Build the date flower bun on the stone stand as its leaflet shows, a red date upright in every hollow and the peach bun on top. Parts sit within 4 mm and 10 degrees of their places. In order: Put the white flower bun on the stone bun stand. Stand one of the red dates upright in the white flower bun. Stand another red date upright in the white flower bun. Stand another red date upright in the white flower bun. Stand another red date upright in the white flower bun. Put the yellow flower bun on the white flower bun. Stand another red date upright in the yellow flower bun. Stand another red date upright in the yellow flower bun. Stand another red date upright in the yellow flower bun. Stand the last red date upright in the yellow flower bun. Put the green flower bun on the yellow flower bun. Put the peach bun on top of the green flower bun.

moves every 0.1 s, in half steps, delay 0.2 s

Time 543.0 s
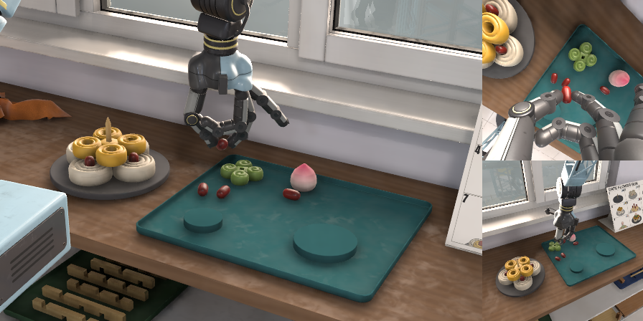C526 R493649589499599511599500513014t500489676i530625656m500526680r470475619e455493515

R476490521479474493500
R474490521479474493500
R475490519482474492500
R475490519484474492500
R474492521484472492500
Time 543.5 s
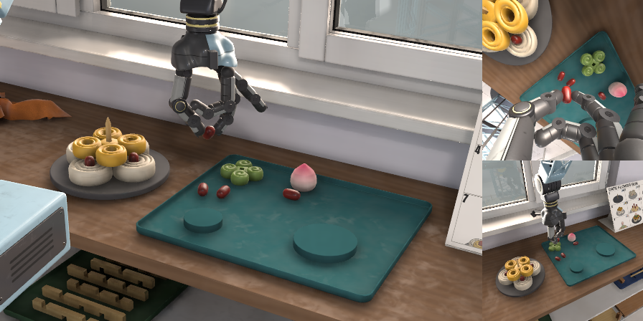C526 R486645594503600491593500536014t500489676i530625656m500526680r470475619e447497524

R474492521482472490500
R473492518485474489500
R469492517485474489500
R471492518487472489500
R473496518487472489500
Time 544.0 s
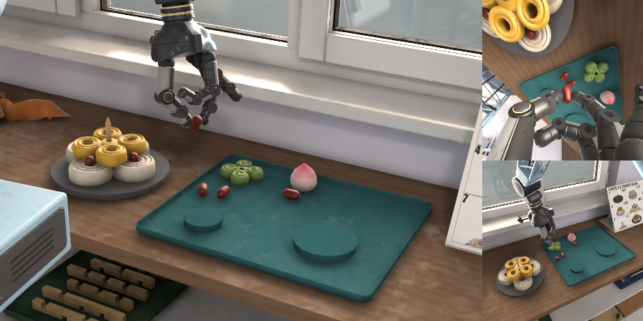C526 R479643599515597479582500558014t500489676i530625656m500526680r470475619e438500531

R471496516487472487500
R470494515488472485500
R466494514490472486500
R467496516492472487500
R467496516492472487500
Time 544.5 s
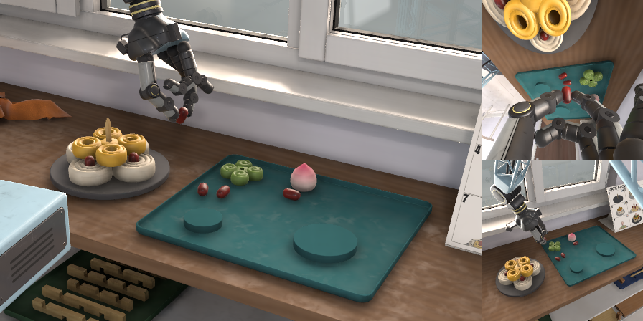C526 R472641603532591473564500577014t500489676i530625656m500526680r470475619e427503536

R465498516491472484500
R463498515493472485500
R461500514494472485500
R462502512495472484500
R459504514495472484500
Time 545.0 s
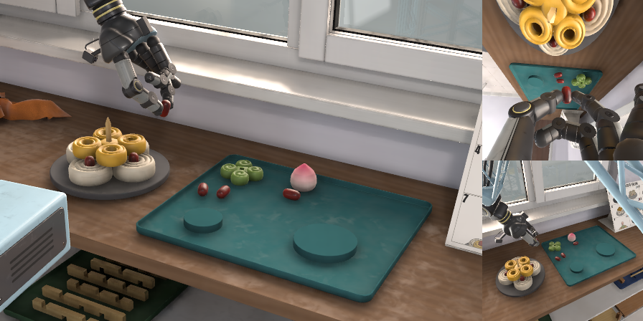C526 R463640608549584477541500591014t500489676i530625656m500526680r470475619e415504538

R457504515495472484500
R456508512497472484500
R453520514499472485500e447514505
R452530516499472483500e446522509
R467542510498480487500e454530516
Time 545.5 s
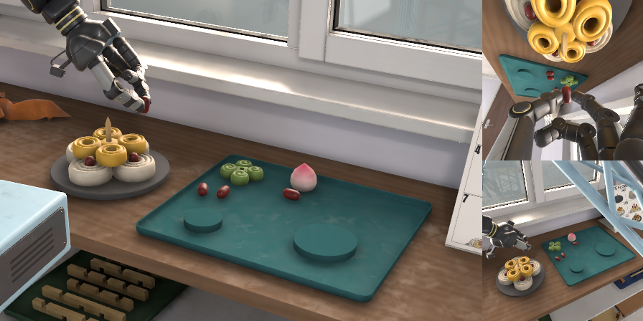C526 R452641612565575489516500599014t500489676i530625656m500526680r470475619e401506539

R484550503500490494500
R498544499501496496500
R501530498
R500514500
R502506501
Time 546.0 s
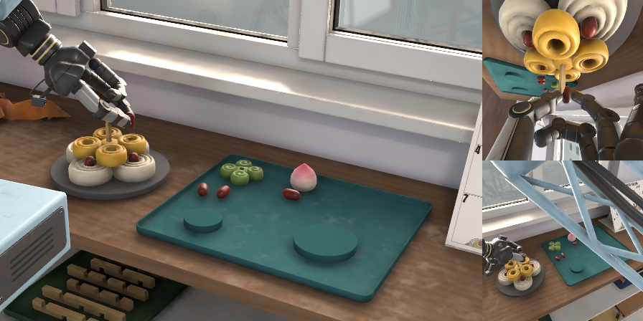C526 R446652614573568499502500600014t500489676i530625656m500526680r470475619e391513543

hold
hold
hold
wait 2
R500504500
R500506500
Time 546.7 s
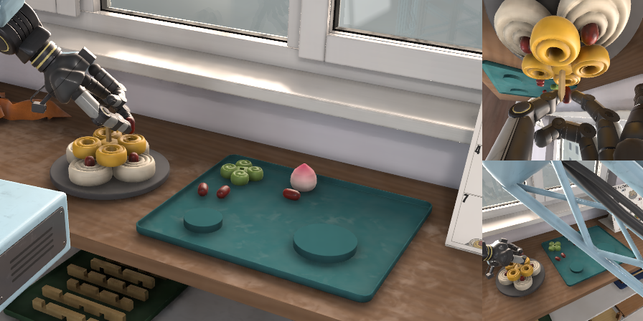C526 R445654614573568499501500600014t500489676i530625656m500526680r470475619e390515544

R500508500
R501508498
R501508498
R502508501
R502508501
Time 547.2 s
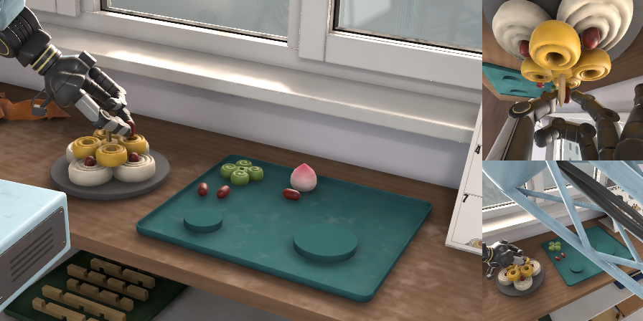C526 R445655614573568499501500600014t500489676i530625656m500526680r470475619e390516545

R502508501
R500508500
R501508498
R501506498
R500500500
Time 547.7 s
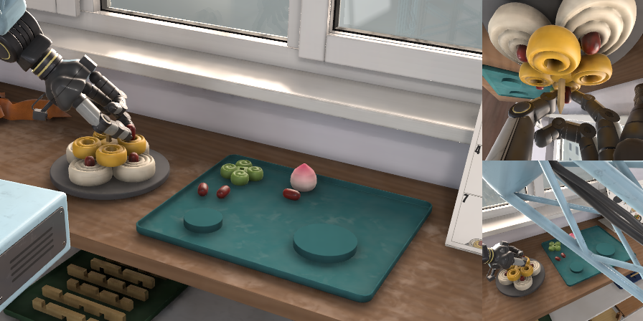C526 R446658614573568499501500600014t500489676i530625656m500526680r470475619e390518546

Rt500497500
Rt500495500
hold
hold
Rt500501500
Rt500504500
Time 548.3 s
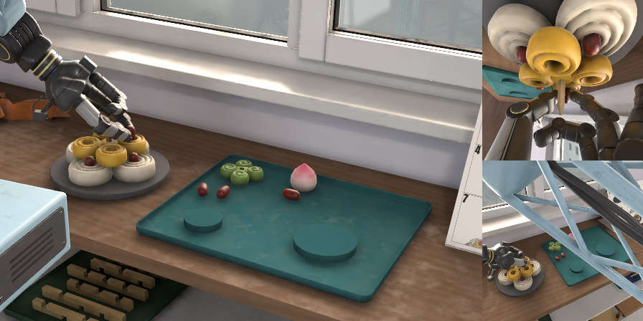C526 R446658614573568499501500600016t500485676i530625656m500524679r470475619e389518546

hold
Rt500504500
Rt500505500
R501500503t500506499
Rt500506498
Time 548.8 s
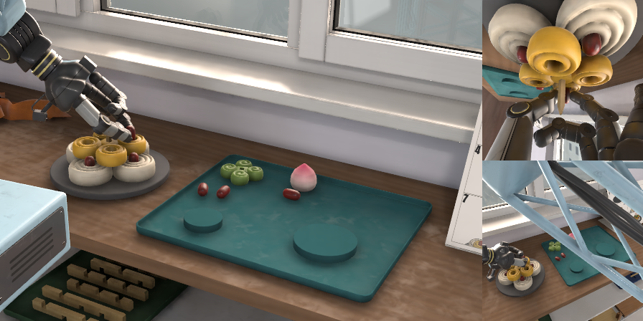C526 R445658614573568499501500600015t500485677i530625656m500523679r470475619e389518546

R501500503t500506497
hold
Rt500503497
Rt500501498
Rt500500498
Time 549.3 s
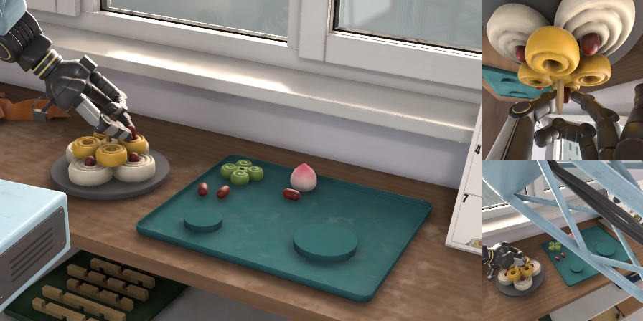C526 R446658615573568499501500600014t500488676i530625656m500525680r470475619e390518546

Rt500499499
Rt500497499m500503500
Rt500497499m500503500
Rt500497499
Rt500496499m500503499
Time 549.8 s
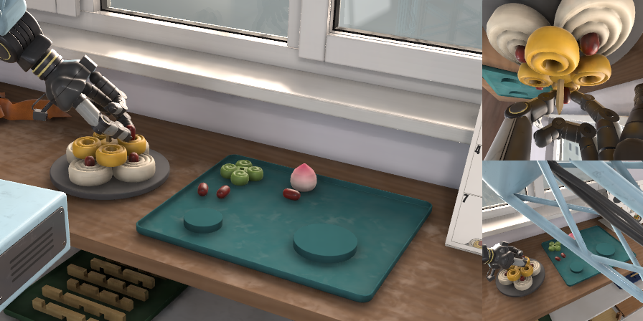C526 R446658615573568499501500600017t500485674i530625656m500526680r470475619e390518546

Rt500494501
Rt500493501m500503499
Rt500492502
Rt500492501m500503499
Rt500493501m500503499
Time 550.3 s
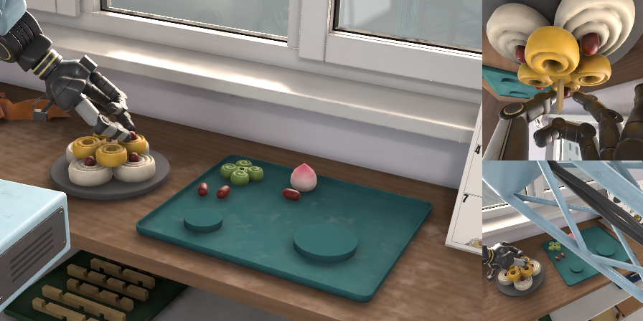C526 R446658615573568499501500600028t500478674i530625656m500529679r470475619e389518546

Rt500494501m500504500
Rm500504500
Rm500504500
hold
R500498500
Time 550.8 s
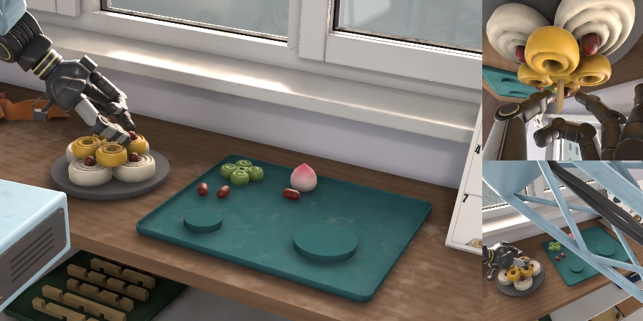C526 R446658615573568499501500600041t500470676i530625656m500534678r470475619e389518546

R500490500
R500476500
R501458498
R503446497499502502500
R514438496500508506500
R528444493501514511500
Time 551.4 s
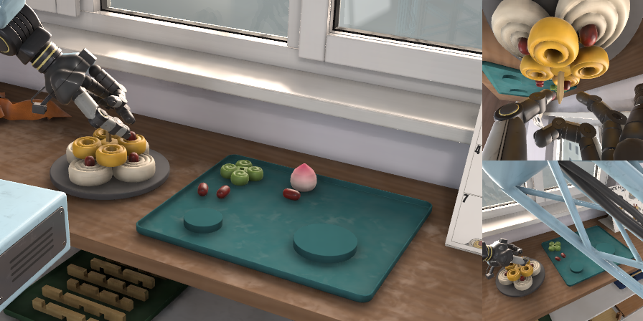C526 R446653615573568499501500600044t500470676i530625656m500536678r470475619e390514544

R539458490501520517500
R545474486502526520500
R549484485502528520500
R548488483502528518500
R548490484505528516500
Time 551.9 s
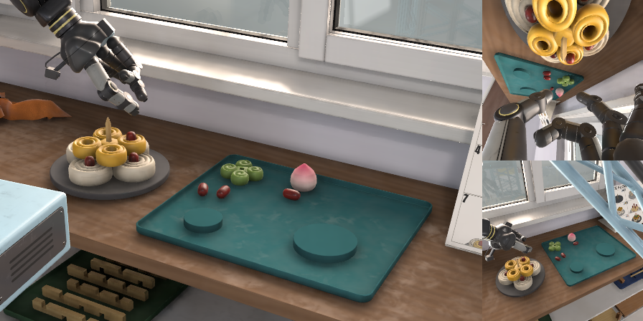C526 R453640612564576490516500599044t500469676i530625656m500536678r470475619e402505538

R548494484505528516500
R548498484506528515500
R547500486506528515500
R545500486506528513500
R546502484506530513500
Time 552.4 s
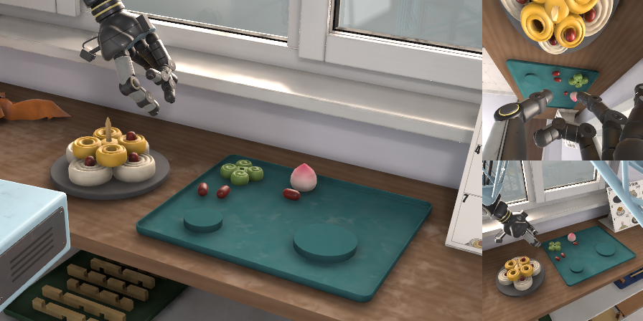C526 R465639607548585479541500591044t500469676i530625656m500536678r470475619e416503537

R546502484507530511500
R547504486507530511500
R545504486508530509500
R545504486508530509500
R545506486510530508500
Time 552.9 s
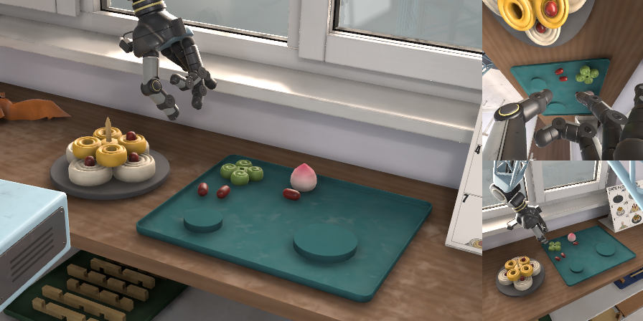C526 R477639603532591473564500577044t500469676i530625656m500536678r470475619e429503536

R546510484510530508500e547502491
R542510483508530507500e546504490
R541510484508530507500
R541512484509530505500
R543512485509530505500
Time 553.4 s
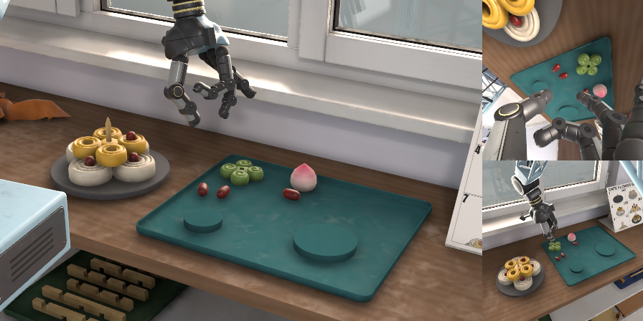C526 R489641599518595474583500556044t500469676i530625656m500536678r470475619e440504534

R542512487509530503500
R542514489509530503500
R542514489509530503500
R542512487509530503500
R541512486510530501500
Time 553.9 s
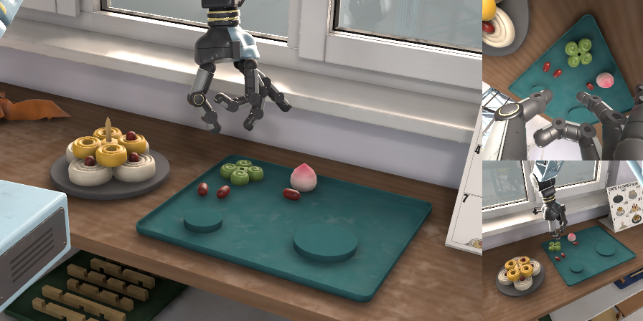C526 R500645596507597478595500530044t500469676i530625656m500536678r470475619e449506532

R538514488510532501500
R536516487510532501500
R539516486509530499500
R539518486509530499500
R538520488509530499500
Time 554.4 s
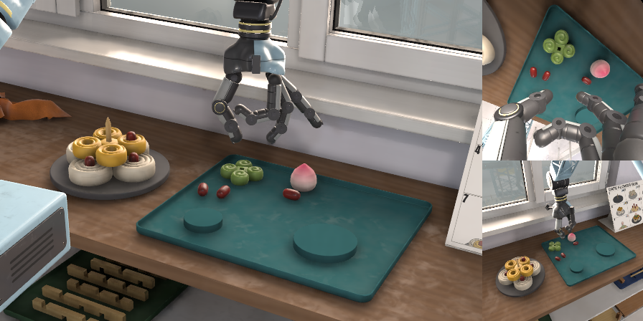C526 R510649592500599486600500501044t500469676i530625656m500536678r470475619e457507530

R540522488509530499500
R537524489510530497500
R535532489510530497500
R535540491510530497500
R530546493507528498500
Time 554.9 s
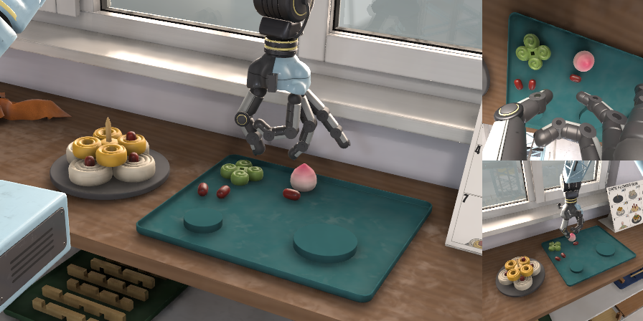C526 R521655589498600494596500472044t500469676i530625656m500536678r470475619e463510529

R523546495505522498500
R516534497503514497500
R511520499503510499500
R504506499
hold
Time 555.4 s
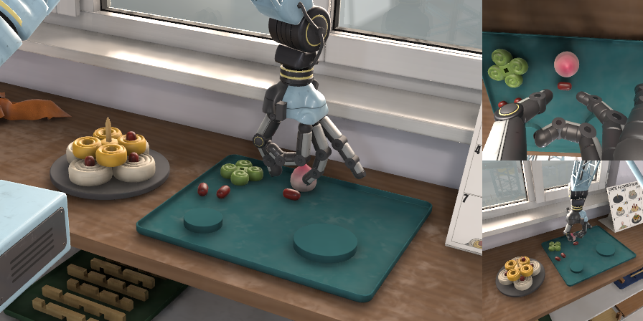C526 R528666588499600499587500451044t500469676i530625656m500536678r470475619e468516531

hold
hold
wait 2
R498502499
R498506499
R497510501
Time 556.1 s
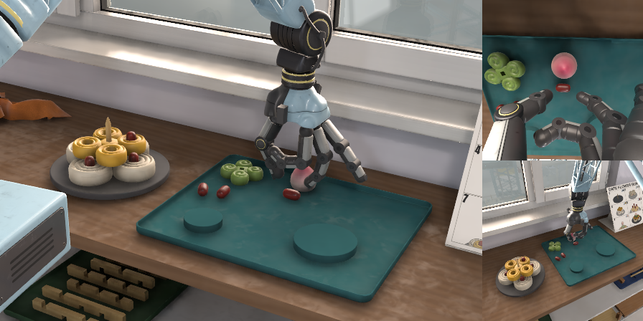C526 R529667588499600500586500450044t500469676i530625656m500536678r470475619e468516531

R497512501
R498512499
R498510499
R500510500
R500510500
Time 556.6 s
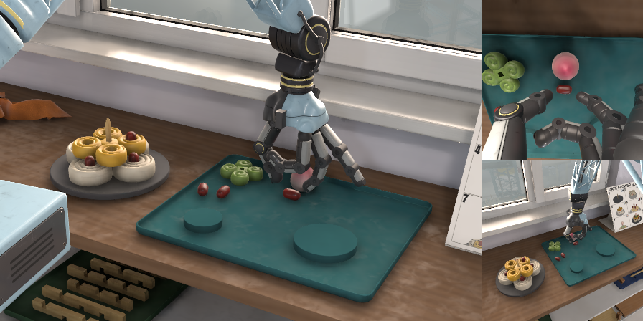C526 R528669588499600500586500450044t500469676i530625656m500536678r470475619e469518532

R500510500
R500510500
R500512500
R500512500
R498508499
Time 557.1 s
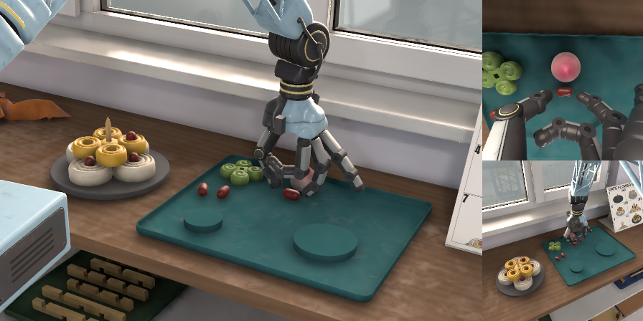C526 R528672588499600500586500450044t500469676i530625656m500536678r470475619e469520533

R498504499
R500502500
hold
hold
R500500500
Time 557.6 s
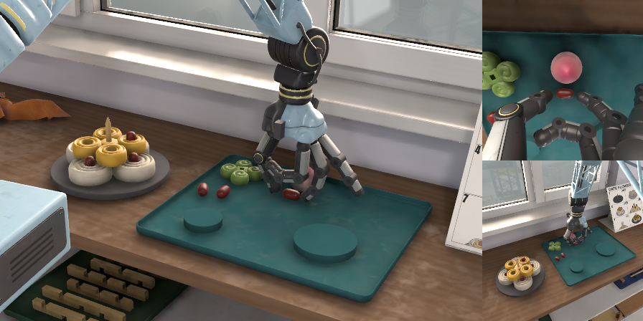C526 R528674588499600500586500450044t500469676i530625656m500536678r470475619e470521534

hold
Rt500504501m500497501
hold
Rt500505501m500497501
Rt500506500m500496500
Rt500507499m500495499
Rt500507499m500495500
Rt500507499m500495500
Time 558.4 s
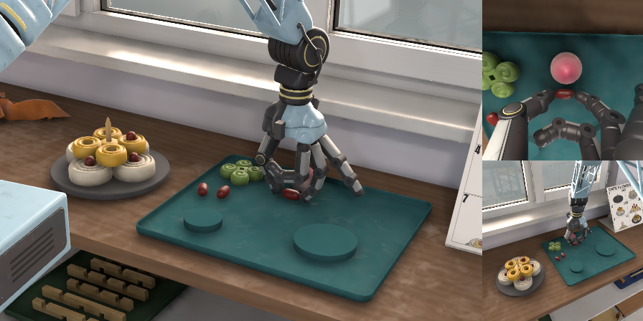C526 R528674588499600500586500450035t500474677i530625656m500533679r470475619e470521534

Rt500508498
Rt500509498m500495499
Rt500509497
Rt500509496
Rt500509496
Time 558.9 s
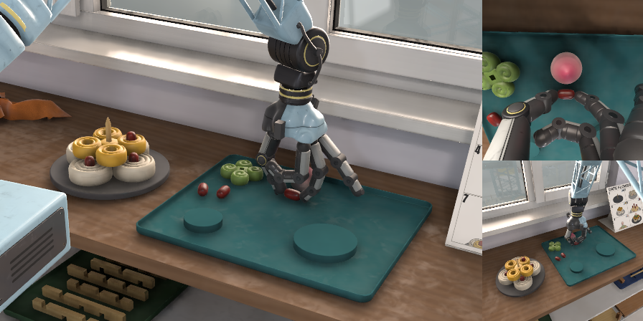C526 R528674588499600500586500450030t500480677i530625656m500533680r470475619e470521534

hold
hold
R501500498
R501498496500502500500
R500496494500504500500
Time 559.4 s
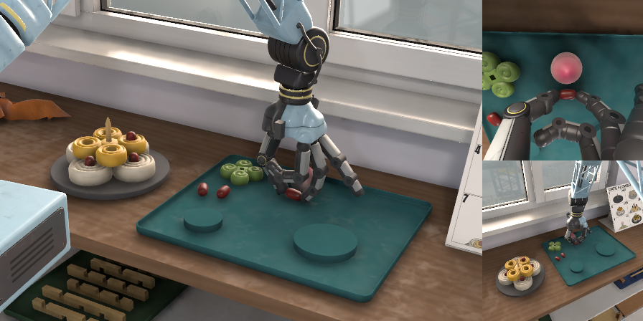C526 R528674588499600500586500450029t500483675i530625656m500535680r470475619e470521534

R499496491500506500500
R498498487500508500500
R499498483500510500500
R499498483500510500500
R497500484500510500500
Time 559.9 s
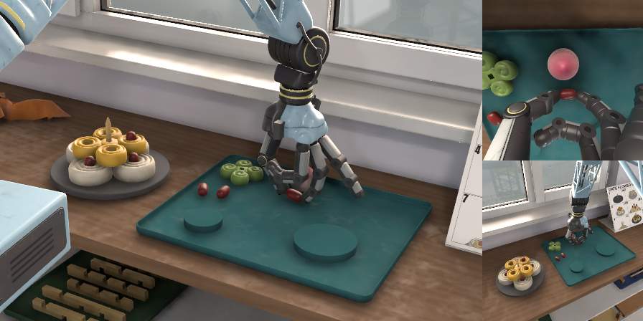C526 R528674586499600500584500446029t500484675i530625656m500536680r470475619e469520533

R497500484500512500500
R499500485500510500500
R498502487500508500500
R499504491498506499500
R499504496
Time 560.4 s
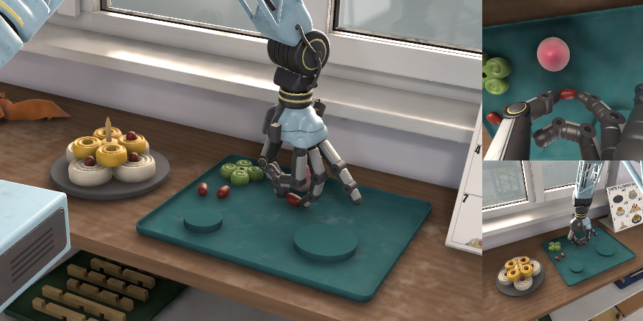C526 R527673581500600500578501438029t500484675i530625656m500536680r470475619e469518532

R499502497
hold
hold
Rt500496500m500499500
Rm500499500
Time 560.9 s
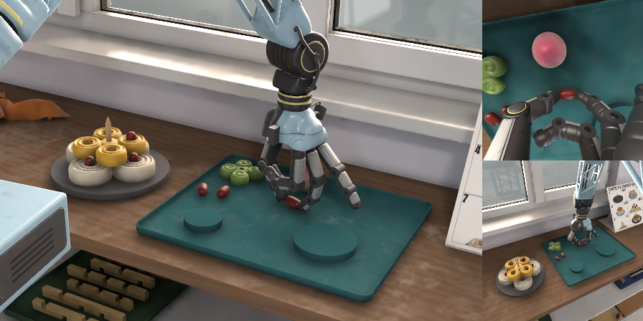C526 R527674580500600500577500436029t500484675i530625656m500536680r470475619e468518532

Rt500497499
Rt500497499
hold
Rt500499500
Rt500500501m500501500
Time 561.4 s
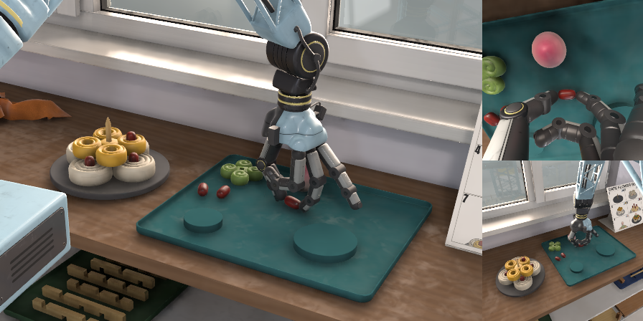C526 R527674580500600499577500436033t500480674i530625656m500536680r470475619e468518532

Rt500500501m500502499
hold
Rt500499501m500502499
Rm500502499
hold
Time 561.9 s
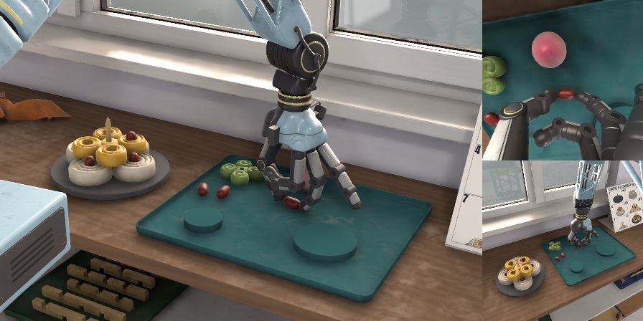C526 R527674580500600499577500436035t500478675i530625656m500537679r470475619e468518532

hold
R500496500
R500488500
R501478498
R501470498
R501468498505492498500
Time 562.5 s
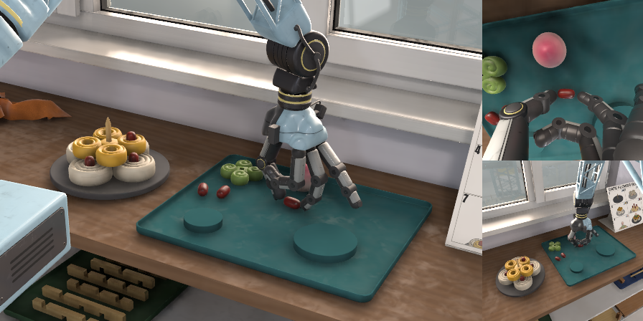C526 R527673580500600499577500436038t500477676i530625656m500538678r470475619e468517532

R503470497508484496500
R505478491508478494500
R504488493511474493500
R502494494513474494500
R504494493513474494500
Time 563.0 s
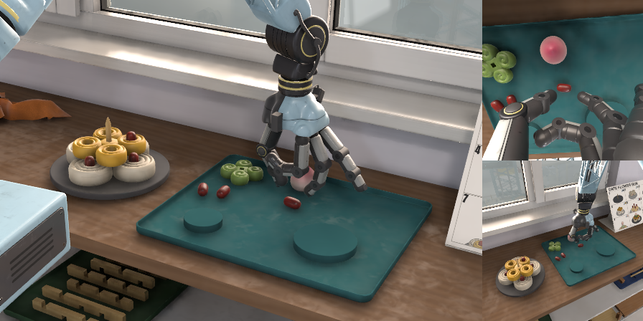C526 R528666579503600504583500444038t500477676i530625656m500539678r470475619e467510526

R504496493513472494500
R504496493513472494500
R506496494514472496500
R504498495513472498500
R504498495515472499500
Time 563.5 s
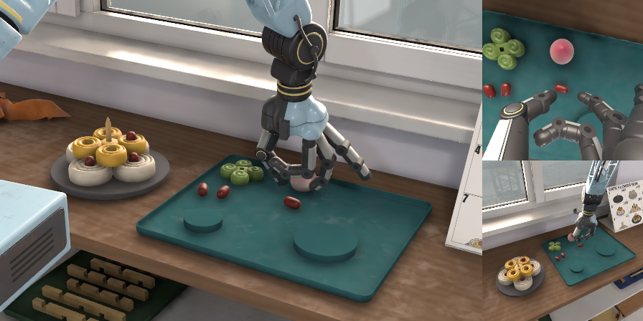C526 R529664578506598517594499467038t500477676i530625656m500539678r470475619e474505516

R504498495515472499500
R506498496515472499500
R505500498515472501500
R503502497514472503500e572520425
R504500495514474503500
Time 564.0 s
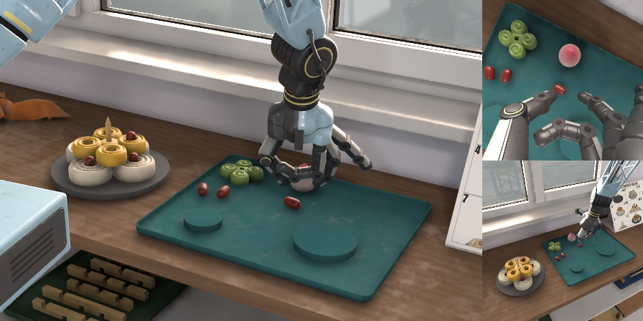C526 R530664577503595530600499494038t500477676i530625656m500539678r470475619e488505500

R503500497514474503500
R501502498514472503500
R503502499515470505500
R503502497515472507500
R503502497513472506500
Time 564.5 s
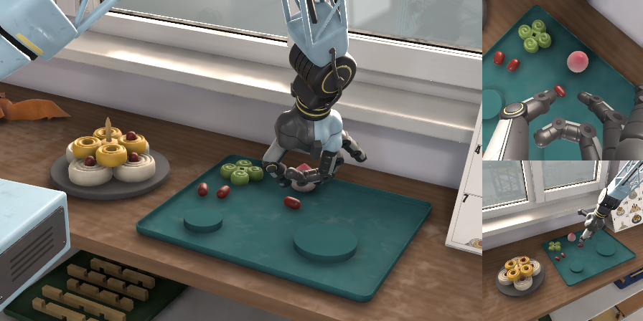C526 R530664577493591540598499519038t500477676i530625656m500539678r470475619e504510483

R501504498513472506500
R503506499513472506500
R504508499513472506500
R504506501512472508500
R503506499510472508500
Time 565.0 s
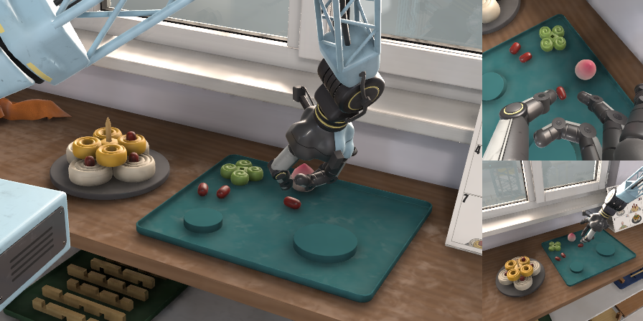C526 R531664576477586546589500545038t500477676i530625656m500539678r470475619e517523469

R503508499510472508500
R502510501510472508500
R501508503508474509500
R502508501506478506500
R500506500504484506500
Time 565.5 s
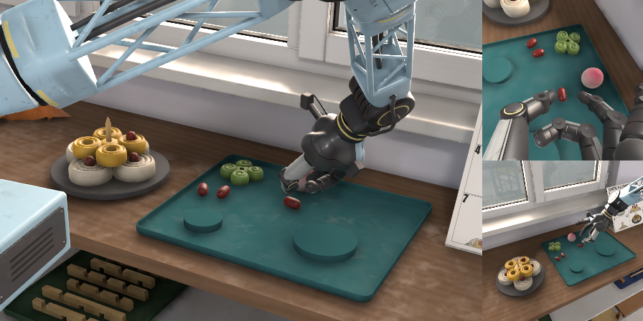C526 R531666576459579546574499567038t500477676i530625656m500539678r470475619e526537462

R500504500503490503500
hold
hold
hold
Rm500496500
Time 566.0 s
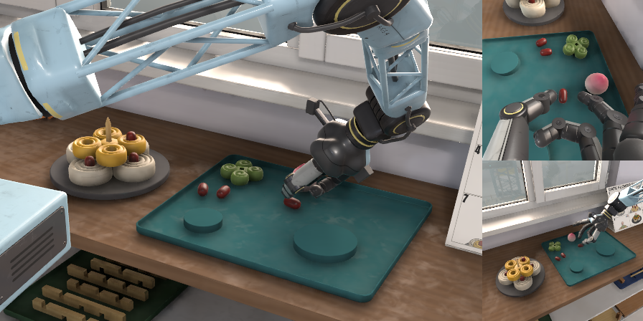C526 R531668576450576543565499576038t500477676i530625656m500539678r470475619e529545462

hold
Rm500496500
Rm500496500
Rm500496500
Rm500496500
Rm500496500
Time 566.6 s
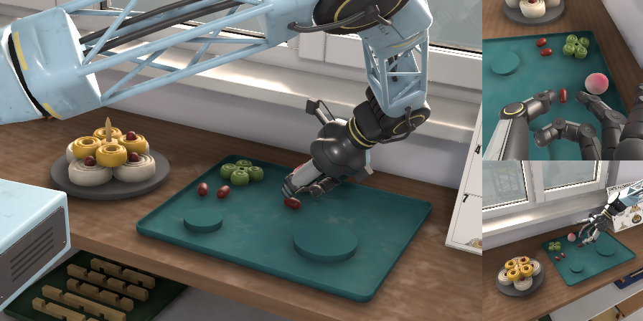C526 R531668576450576543565499576033t500477676i530625656m500534678r470475619e529545462

hold
hold
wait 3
R500502500
R500504500
R500508500
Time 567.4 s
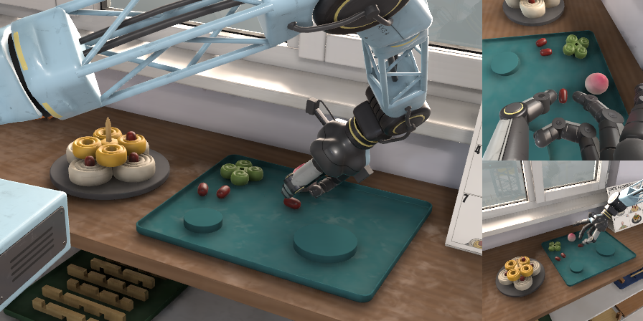C526 R531667576450576543565499576028t500477676i530625656m500529678r470475619e529545462

R500510500
R500512500
R500512500
R498512499e505514498
R498510499
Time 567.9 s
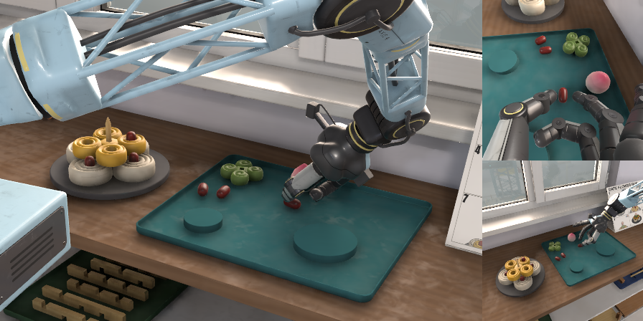C526 R531670576450576543565499576028t500477676i530625656m500529678r470475619e530546463

R500510500
R500510500
R500512500
R500512500
R500510500
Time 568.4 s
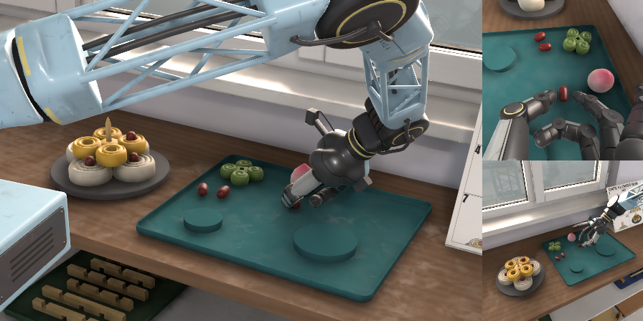C526 R531673576450576543565500576028t500477676i530625656m500529678r470475619e531549462

R500506500
R500502500
hold
hold
Rt500503501m500497501
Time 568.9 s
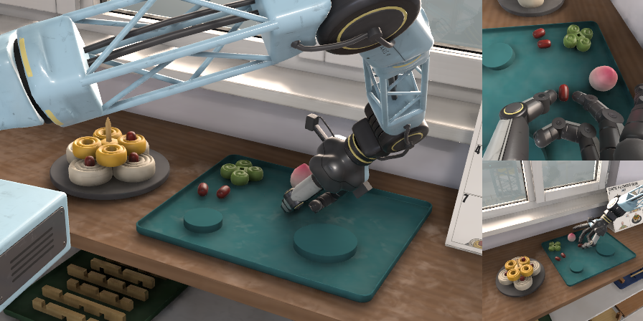C526 R531675576450576543565499576028t500477676i530625656m500529678r470475619e531551463

hold
Rt500503501
Rt500505500m500497500
Rt500505500m500497500
Rt500506499m500497500
Rm500496500
Rt500504499m500496500
